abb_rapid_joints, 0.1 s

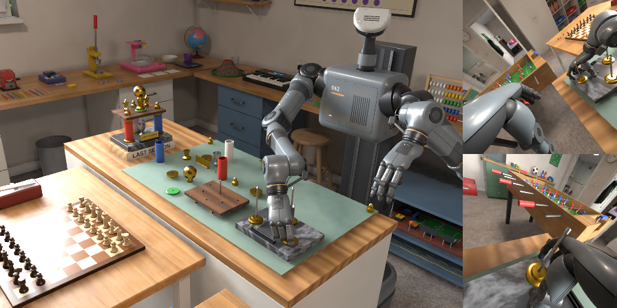R joints 63 4 -53 56 54 -54 23, 648 173 48, -18 19 -97, 80 60 -3, 37, tips 17 10 114, 27 83 116, 6 44 74, -13 40 66. L joints 4 57 18 133 56 -96 28, 482 368 243, 0 0 -100, -100 0 0, 96, tips 17 13 122, 29 -106 123, 6 -107 125, -18 -107 121. Torso joints 583. Base. Camera 1521 832 799, -63 -66 -40, -73 68 2
T_ROB_R: MoveAbsJ [62.8,4.2,-53.0,56.2,53.8,-53.8,22.9], vmax, fine, tool0;
T_ROB_R: g_MoveTo 37.3;
T_ROB_R: Set_thumb [16.9,9.7,114.4];
T_ROB_R: Set_index [27.1,83.3,115.8];
T_ROB_R: Set_middle [5.6,43.7,74.0];
T_ROB_R: Set_ring [-13.1,40.3,66.1];
T_ROB_L: MoveAbsJ [4.2,56.7,17.8,133.5,56.4,-95.9,28.1], vmax, fine, tool0;
T_ROB_L: g_MoveTo 96.0;
T_ROB_L: Set_thumb [16.8,12.6,122.0];
T_ROB_L: Set_index [29.1,-106.0,123.5];
T_ROB_L: Set_middle [5.6,-106.9,124.6];
T_ROB_L: Set_ring [-18.0,-107.0,121.0];
Set_torso [583.1];
Set_base [0.0,0.0,0.0];

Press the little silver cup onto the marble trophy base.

T_ROB_R: MoveAbsJ [63.8,5.1,-52.8,57.9,54.3,-55.2,23.8], vmax, fine, tool0;
T_ROB_R: g_MoveTo 37.5;
T_ROB_R: Set_thumb [17.0,9.5,113.5];
T_ROB_R: Set_index [26.7,83.5,115.3];
T_ROB_R: Set_middle [5.6,43.7,74.2];
T_ROB_R: Set_ring [-13.1,40.3,66.8];
T_ROB_L: MoveAbsJ [4.1,56.7,17.8,133.5,56.3,-95.8,28.1], vmax, fine, tool0;
Set_torso [583.9];
